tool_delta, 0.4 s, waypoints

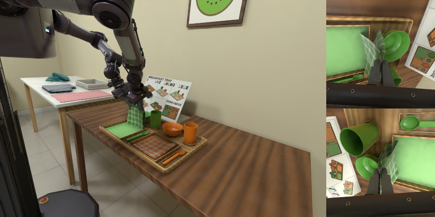R -106 278 830, 9 89 46, -58 42 -70, 3. L -175 279 891, 46 88 14, 58 -41 70, 3. Base. Camera 415, 2 31 95, 100 -7 0

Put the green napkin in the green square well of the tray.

R502610522515501497502 L509389522486500503503
